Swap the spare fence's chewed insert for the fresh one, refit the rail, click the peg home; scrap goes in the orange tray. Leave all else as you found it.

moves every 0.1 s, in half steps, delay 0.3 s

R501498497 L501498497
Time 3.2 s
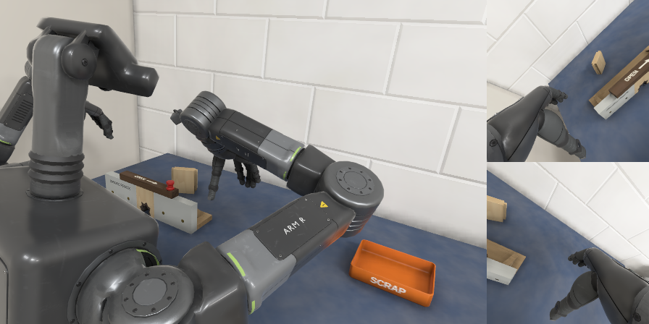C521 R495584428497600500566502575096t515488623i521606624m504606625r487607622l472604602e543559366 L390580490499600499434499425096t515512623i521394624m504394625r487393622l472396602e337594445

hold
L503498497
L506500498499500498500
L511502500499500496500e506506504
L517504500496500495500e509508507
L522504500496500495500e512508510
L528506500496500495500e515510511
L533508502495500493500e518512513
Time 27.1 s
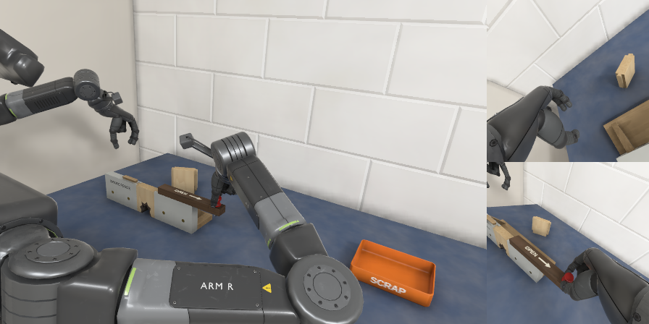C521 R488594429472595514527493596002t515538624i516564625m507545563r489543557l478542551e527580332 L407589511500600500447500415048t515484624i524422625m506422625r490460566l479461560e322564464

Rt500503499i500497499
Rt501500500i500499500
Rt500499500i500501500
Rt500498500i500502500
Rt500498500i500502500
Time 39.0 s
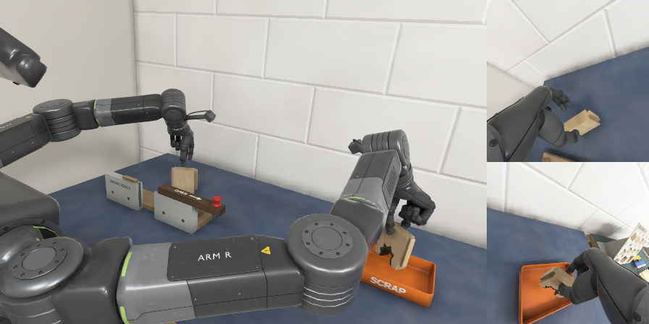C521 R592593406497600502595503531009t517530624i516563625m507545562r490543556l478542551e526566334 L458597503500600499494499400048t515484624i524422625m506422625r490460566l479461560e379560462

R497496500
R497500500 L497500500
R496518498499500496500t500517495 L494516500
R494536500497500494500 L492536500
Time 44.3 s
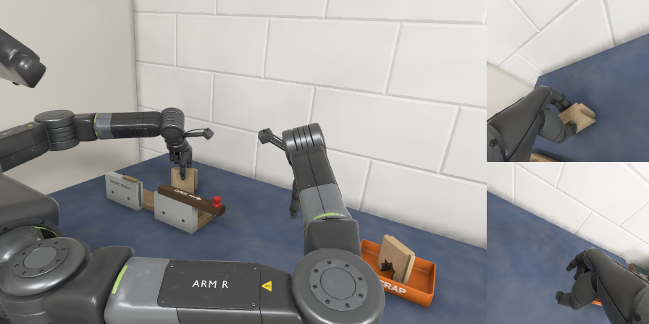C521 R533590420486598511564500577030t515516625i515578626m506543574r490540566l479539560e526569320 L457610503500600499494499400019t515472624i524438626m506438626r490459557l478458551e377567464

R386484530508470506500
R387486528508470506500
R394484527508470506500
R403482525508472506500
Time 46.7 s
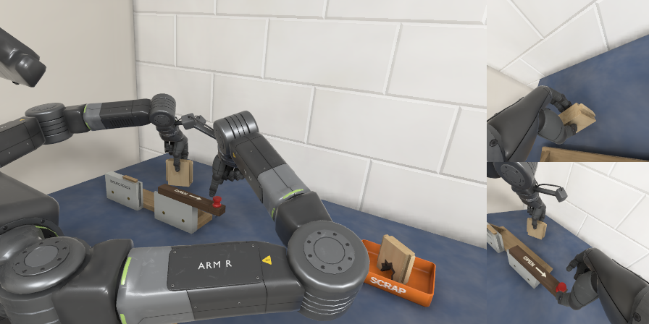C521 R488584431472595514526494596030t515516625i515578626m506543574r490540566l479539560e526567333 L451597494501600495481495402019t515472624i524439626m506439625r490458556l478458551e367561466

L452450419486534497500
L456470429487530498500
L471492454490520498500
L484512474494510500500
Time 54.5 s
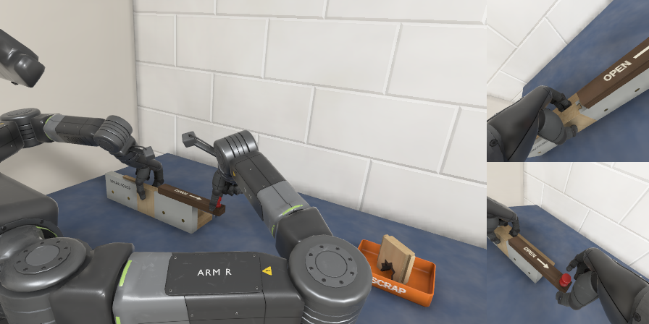C521 R489594430472595514526493596030t515516625i515578626m506543574r490540566l479539560e527571329 L438610466494600501447498415024t514476625i524437625m506437625r490457556l478458551e353569469

R497498500 L497494500t501504500r500501504
L494476500499500499500r500501507l501501506
L490454501499500496500t500499500
L484438504499498493500r500501504l501501504
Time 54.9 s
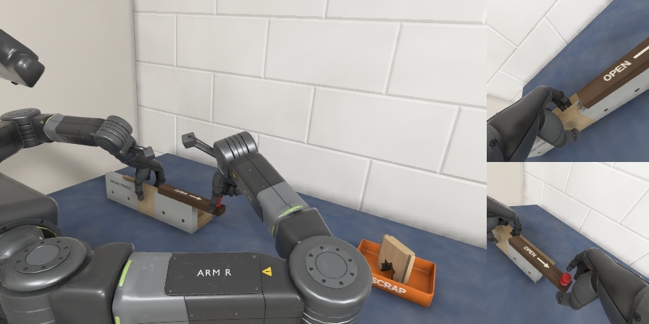C521 R489594430472595514526493596030t515516625i515578626m506543574r490540566l479539560e527571329 L438610465494600501447498415046t515485624i524424625m506424625r490458559l478460553e353569469

L478436509497498491500e472472496
L463452531
L447470555
L435486568
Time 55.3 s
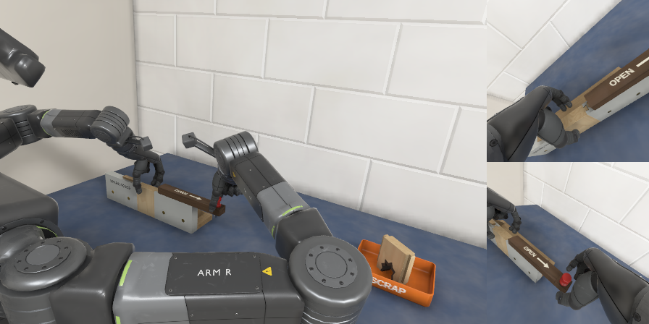C521 R489594430472595514526493596030t515516625i515578626m506543574r490540566l479539560e527571329 L437601466498600500447499415047t515484624i524423625m506423625r490460565l479461559e349565469

L432492571
L435498568
L444506560
L465520538e459512491
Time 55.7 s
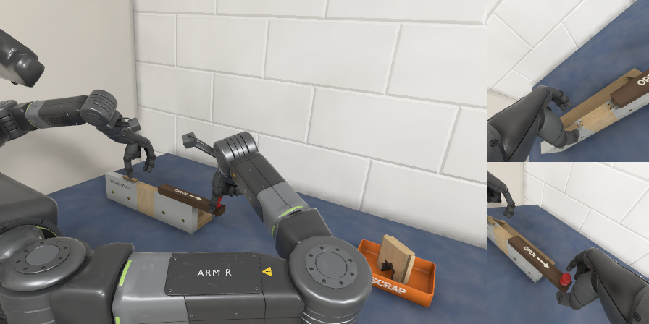C521 R489594430472595514526493596030t515516625i515578626m506543574r490540566l479539560e527571329 L426596477499600499447499415047t515484624i524423625m506423625r490460566l479461559e335566467

L485532516
L497532503
L500524500
hold
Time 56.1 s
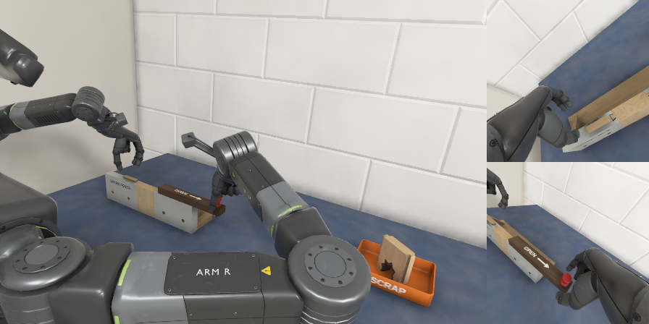C521 R489594430472595514526493596030t515516625i515578626m506543574r490540566l479539560e527571329 L417599487499600499447499415047t515484624i524423625m506423625r490460566l479461559e326569466

hold
hold
hold
hold
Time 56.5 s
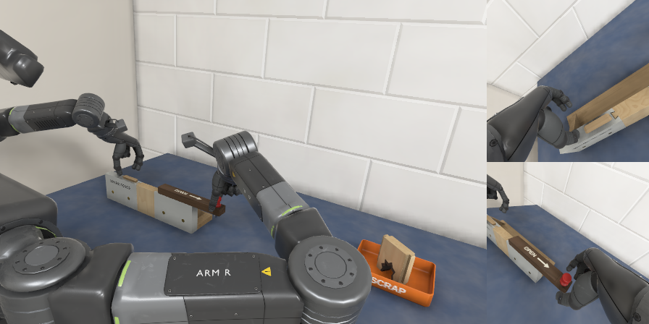C521 R489594429472595514526493596030t515516625i515578626m506543574r490540566l479539560e527571329 L417602487499600499447499415047t515484624i524423625m506423625r490460566l479461559e326570466

Rt499505500i500493500
hold
Rt499505500i500493500 Lt501499500
Rt500505500i500493500
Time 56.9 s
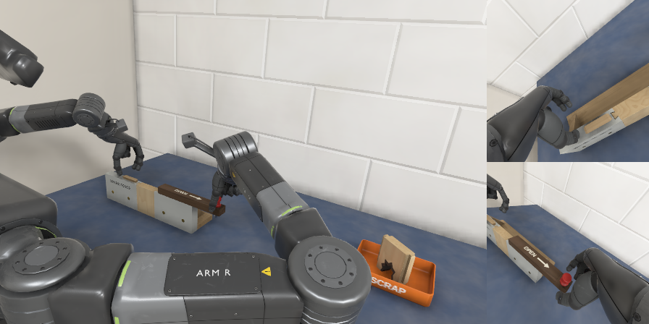C521 R489594430472595514526493596028t515517625i515576626m506543574r490540566l479539560e527571329 L417602487499600499447498415048t515485624i524423625m506423625r490460566l479461559e326570466

Rt500505500i500493500 Lt501498501
Rt500505500i500492500
Rt500505500i500492500
Rt500505500i501492500
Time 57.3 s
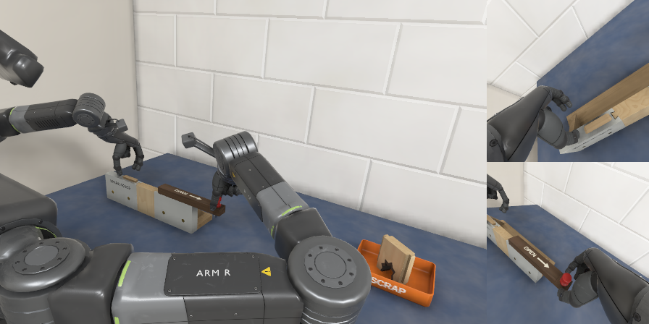C521 R489594430472595514526493596017t515523625i515567626m506543574r490540566l479539560e527571329 L417602487499600499447498415048t515485624i524423625m506423625r490460566l479461559e326570466

Rt500505499i501492499 L499512499
Rt500505500i500498499
Rt500503499i501494498 Lt502498500
Rt501509497i502487496m500500498r500500498l500500499
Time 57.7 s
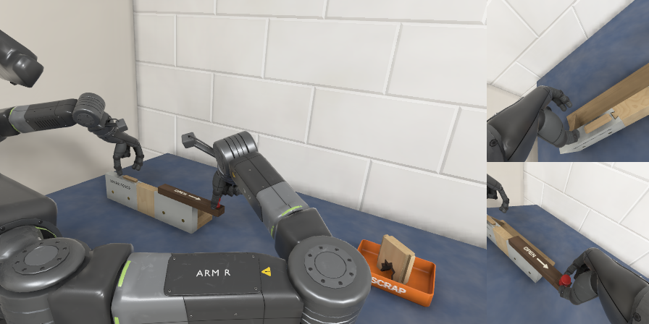C521 R489594430472595514526493596008t515529625i516559627m506543574r490540566l479539560e527571329 L417602487499600499447498415047t515484625i524423625m506423625r490460566l479461559e326570466

Rt501515495i503481493m500500497r500500497l500500497
Rt502517495i503481493m500500497l501500497
Rt502517495m500500497r500500497 Lt502498500
Rm500500497r500500497l501501497
Rm500500497
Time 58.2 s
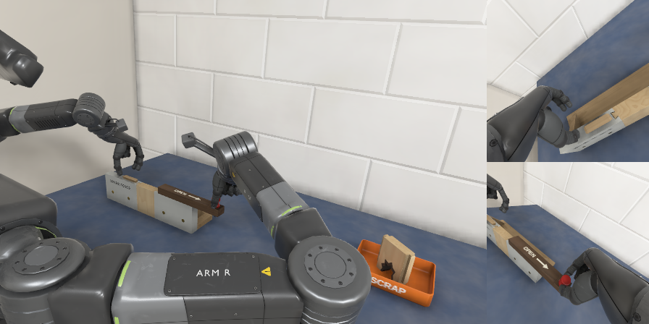C521 R489594430472595514526493596005t515530624i516557626m506544572r490540564l479539558e527571329 L417602487499600499447498415047t515485625i524423625m506423625r490460566l479461559e326570466

Rm500500497r500500497l500500498 Lt502497500
Rm500500497r500500497l500500498
R499496499
R501484501m500500497r499501498l500501498
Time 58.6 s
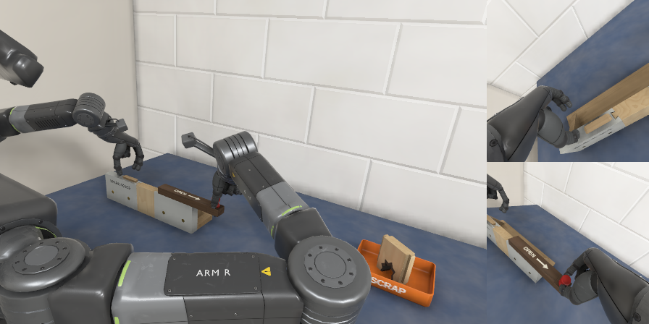C521 R489594430472595514526493596005t515530624i516556626m506544568r491540560l479540554e527571329 L417602487499600499447498415047t515485624i524423625m506423625r490460566l479461559e326570466

R498472507
R481476515
R460490524m500501498r500501499l500501499
R445498532
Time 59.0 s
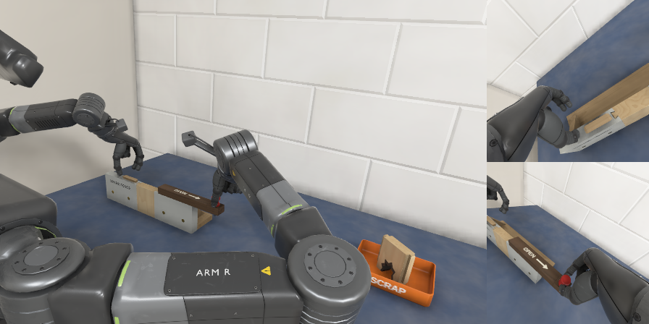C521 R489591430472595514526493596005t515530624i516556626m506544565r490540558l479541552e527570330 L417602487499600499447498415047t515484624i524423625m506423625r490460566l479461559e326570466

R442498535
R445498532m500500499r500502499
R451498529501500499500
R458500525
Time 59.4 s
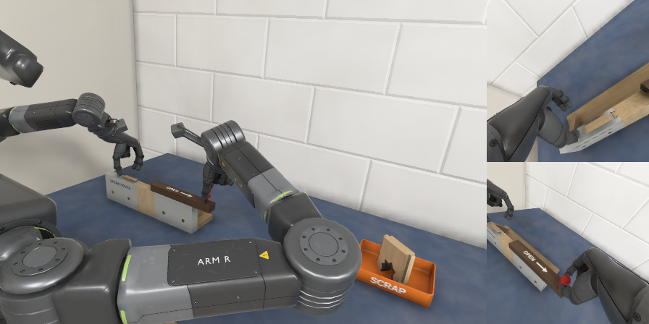C521 R480590436472595514526493596005t515530624i516556626m506545563r490541557l478542551e526568340 L417602487499600499447498415047t515484624i524423625m506423625r490460566l479461559e326570466

R467500520e492488532
R474500516
R478498512
R484500507 Lt502497500
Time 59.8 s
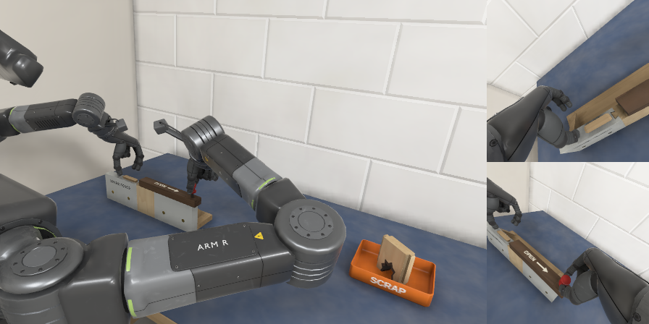C521 R471590441472595515526493596005t515530624i516556626m506545563r490543556l478542551e524567348 L417602487499600499447498415047t515484624i524423625m506423625r490460566l479461559e326570466

hold
hold
Lt502496500
hold
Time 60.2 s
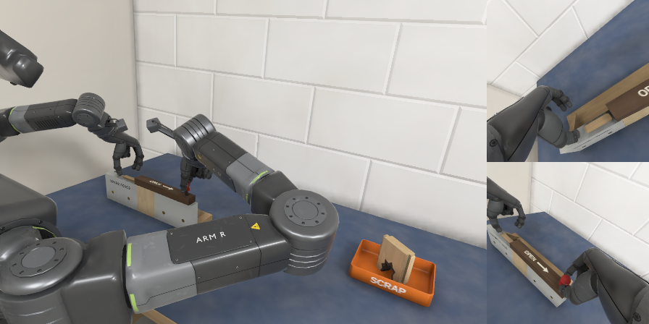C521 R468590443472595515526493596005t515530624i516556626m506545563r490543556l478542551e523566351 L417602487499600499447498415047t515484624i524423625m506423625r490460566l479461559e326570466

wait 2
R501500499
hold
Lt501496500
hold
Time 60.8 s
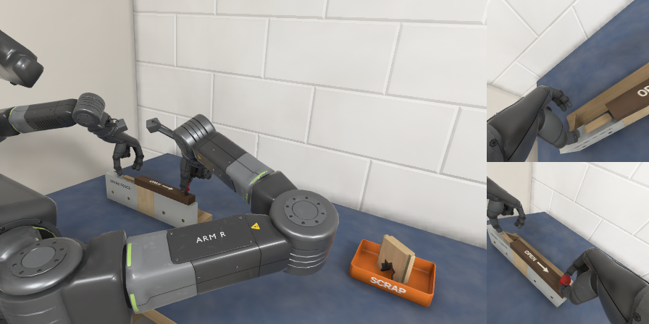C521 R468591443472595515526493596005t515530624i516556626m506545563r490543556l478542551e523566351 L417602487499600499447498415047t515484624i524423625m506423625r490460566l479461559e326570466

hold
R500498503
R498498504
R497500506
R497500506
hold
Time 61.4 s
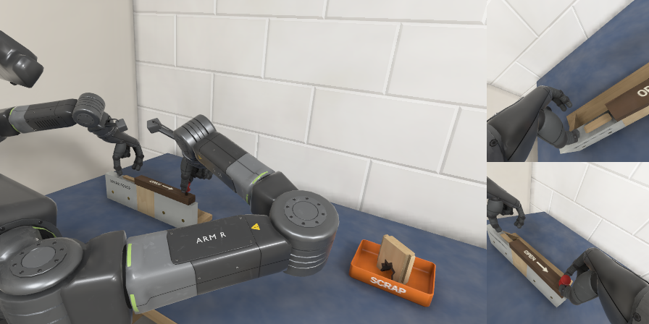C521 R468591443472595515526493596005t515530624i516556626m506545563r490543556l478542551e523566352 L417602487499600499447498415047t515484624i524423625m506423625r490460566l479461559e326570466

hold
hold
R500496500
R499494501
R494494503
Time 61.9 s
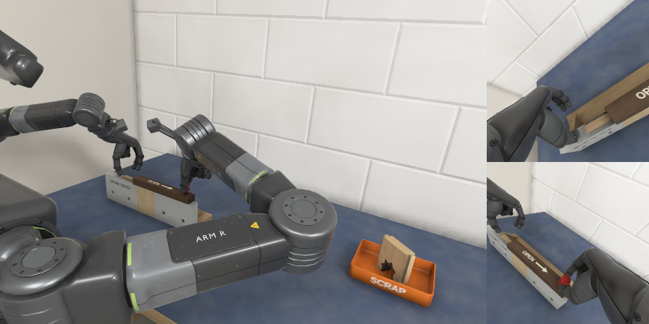C521 R468591444472595515526493596005t515530624i516556626m506545563r490543556l478542551e523566352 L417602487499600499447498415047t515484624i524423625m506423625r490460566l479461559e326570466

R490496504
R488496505
R488498508
Lt502496500
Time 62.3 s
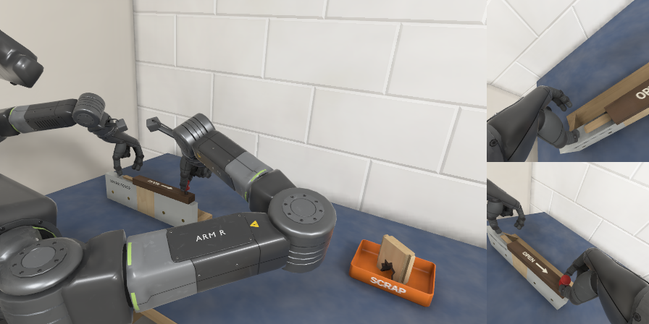C521 R467590444472595515526493596005t515530624i516556626m506545563r490543556l478542551e522566353 L417602487499600499447498415047t515484624i524423625m506423625r490460566l479461559e326570466

R497498503
hold
hold
R488492508t503517495i503484494
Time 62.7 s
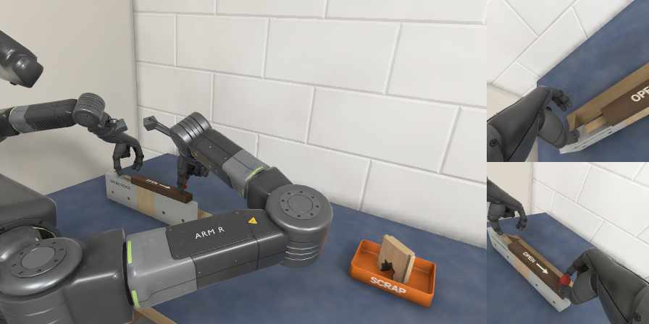C521 R466590445472595514526493596005t515530624i516556625m506545563r490543556l478542551e522565355 L417602487499600499447498415047t515484624i524423625m506423625r490460566l479461559e326570466

R478488515
R467488520
R464494523
R464500520
R468502516
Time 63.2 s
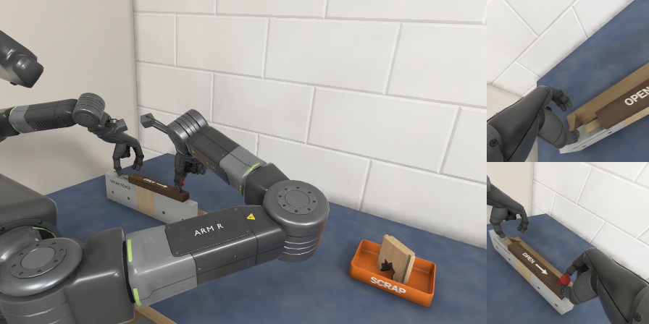C521 R462589448472595515526493596006t516530624i517556626m506545563r490543556l478542551e520564359 L417602487499600499447498415047t515484624i524423625m506423625r490460566l479461559e326570466

R476502512
R481502509
hold
R494500503
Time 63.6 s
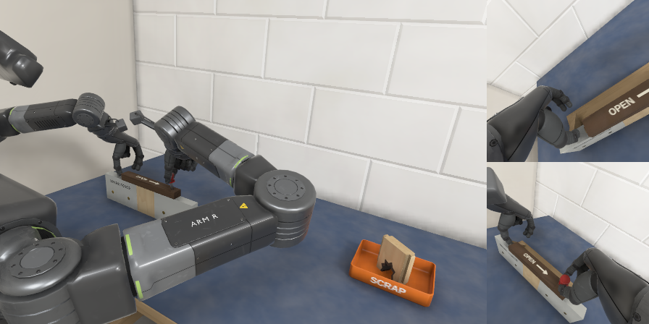C521 R456589451472595515526493596005t517530624i517556626m506545563r490543556l478542551e517563365 L417602487499600499447498415047t515484624i524423625m506423625r490460566l479461559e326570466

hold
hold
hold
R504500499t502523492i503481491
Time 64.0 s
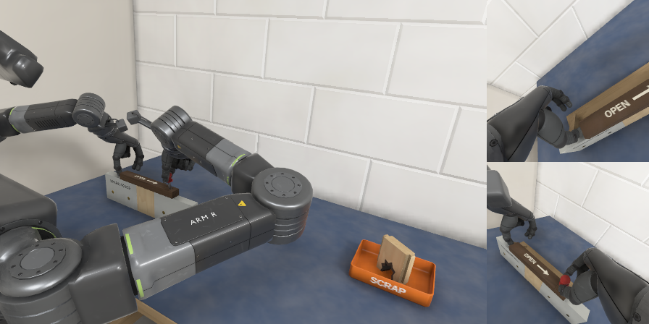C521 R455589451472595514526493596005t516530624i517555626m506545563r490543556l478542551e516563366 L417602487499600499447498415047t515484624i524423625m506423625r490460566l479461559e326570466

R512502495t502524492i503480491
R512508495t502523492i502479491
R506514497
R503514500
hold
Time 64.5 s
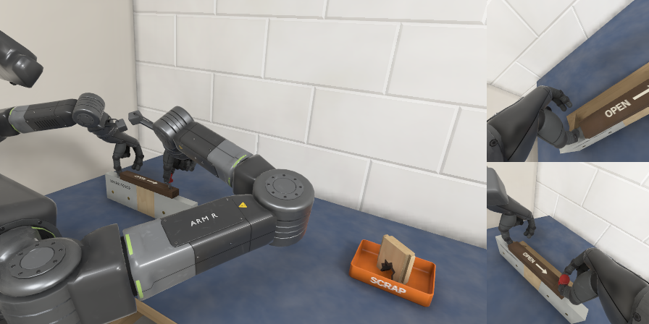C521 R456589451472595515526493596005t517530624i520555626m506545563r490543556l478542551e517564365 L417602487499600499447498415047t515484624i524423625m506423625r490460566l479461559e326570466

hold
hold
hold
Rt501512497i501489496 Lt501497501
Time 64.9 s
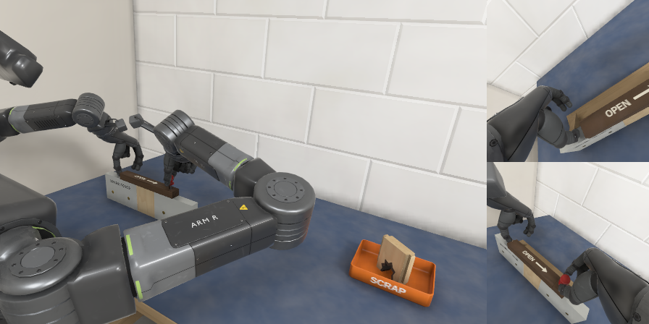C521 R457591451472595515526493596005t517531624i517556626m506545563r490543556l478542551e518565364 L417602487499600499447498415047t516484624i524423625m506423625r490460566l479461559e326570466

Rt500499500i500499500
Ri500501500
Rt500499500i500501500
Rt500499500i500502500
Rt500498500i500502500 Lt501497500
Rt499491500i499512499m500499504r500500503l500500502 Lt501497499
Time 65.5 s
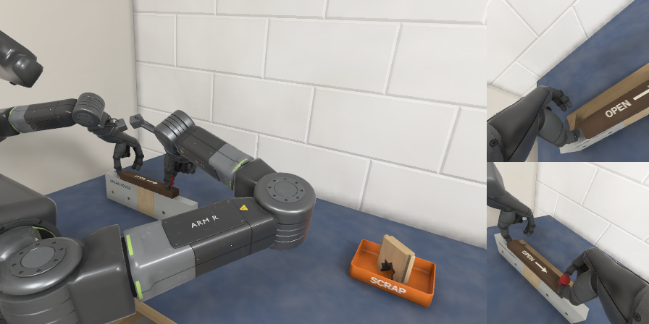C521 R457591451472595515526493596008t517529624i517558626m506545563r490543556l478542551e518565364 L417602487499600499447498415047t515484625i524423625m506423625r490460566l479461559e326570466

Rt498486500i498515499r500499504l500499503
Rt498489500m500499508r500496505l501498506
Rt499497500i499505500m500499507r500498505
Rt500503500m500500506r500500504l500500503
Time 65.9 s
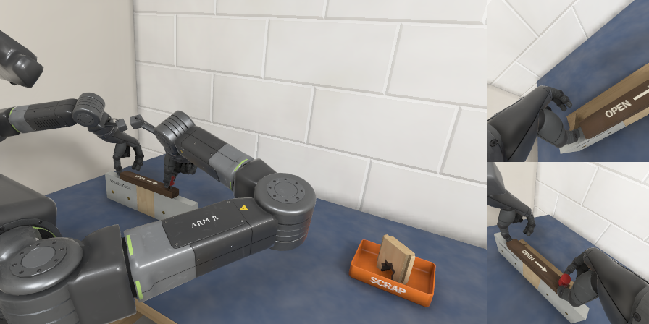C521 R457591451472595515526493596020t516521624i516568625m506544566r490542558l478541553e518565364 L417602487499600498447498415047t515484624i524423625m506423625r490460566l479461559e326570466

Rt500505500r500501503l500500502 Lt501496500
Rr500500502l500500502
Rm500500501r500500502
hold
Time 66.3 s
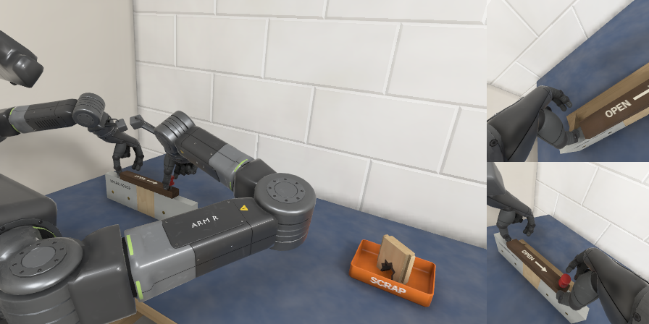C521 R457591451472595515526493596025t515519624i515573625m506543573r490541564l478540558e518565364 L417602487499600499447498415047t515484624i524423625m506423625r490460566l479461559e326570466

Rr500500501l500499501
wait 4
R500488497
R499470499 Lt500496501
R501454504
R504452516
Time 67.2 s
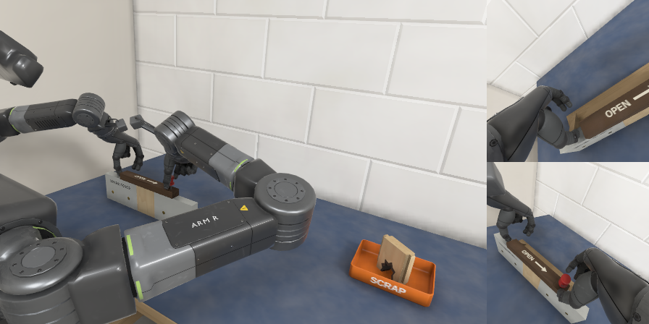C521 R457591451472595515526493596023t515520624i515573625m506543574r490540566l478539560e518565364 L417602487499600499447498415047t515484624i524423625m506423625r490460566l479461559e326570466

R506468524497500500500 Lt501496500
R507492529
R506510524500500500500 L499506499
R504518513 L501496499
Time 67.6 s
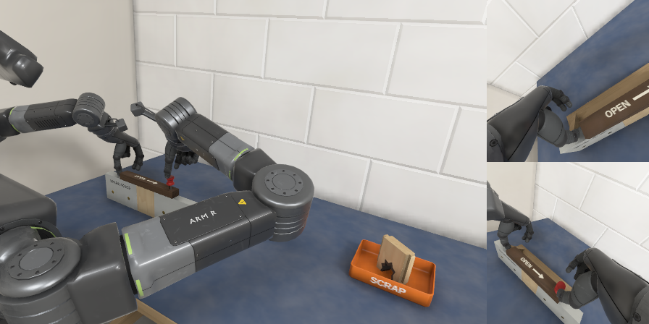C521 R458583453472595514526493596023t515520624i515573625m506543574r490540566l478539560e516561366 L417602487499600499447498415047t515484625i524423625m506423625r490460566l479461559e326570466

R503520503 L499480499
R500520497 L494460497
R497524494 L479444492t499502500
R499530496t499498501 L458440487t499503500
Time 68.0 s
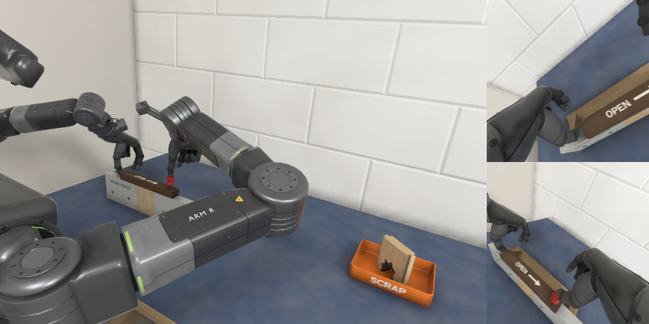C521 R459585457472595514526493596022t516522624i515573625m506543574r490540566l478539560e515562368 L417601488499600498447498415044t516481625i524423625m506423625r490460566l479461559e327569466

R500530497t498497501 L444444487
Rt498496501 L441454487e454484480
R499504499t498496501 L451466485e461486482
R500486497 L466476487
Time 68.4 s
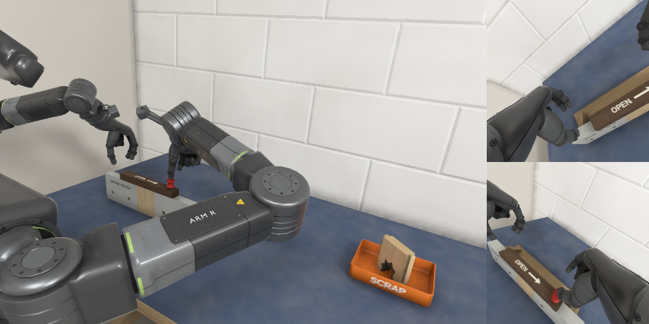C521 R459588457472595514526494596021t516523624i515573625m506543574r490540566l478539560e516564368 L410590486499600500447499415046t515483625i524423625m506423625r490460566l479461559e321566463

R503466494 L482488492
R507446490 L493492496
R516444482t501501499
R525454471
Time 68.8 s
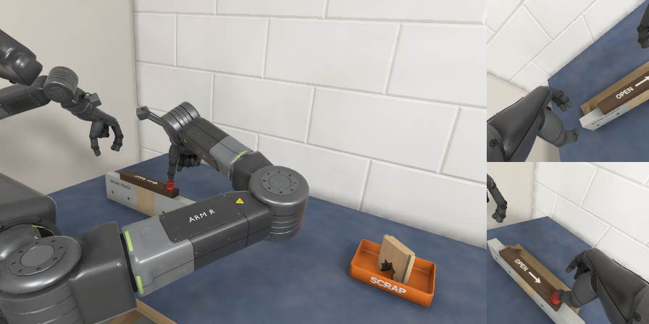C521 R459586457472595514526494596024t514519625i515573625m506543574r490540566l478539560e515562367 L402585484500600499447499415046t515483625i524423625m506423625r490460566l479461559e315564461

R528466468
R525478474
R516486485 L500500497
hold
